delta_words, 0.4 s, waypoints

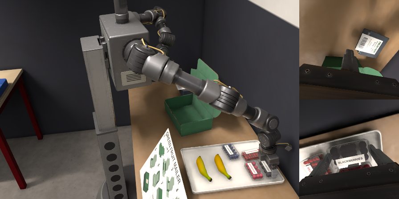R 527 1029 912, 17 98 1, 9 0 -100, 102. L 84 883 1610, 20 98 6, 94 -20 27, 0. Base. Camera 1835, -3 55 84, 100 5 0

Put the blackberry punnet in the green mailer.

R up 18 close 5 L right 0 B500500500
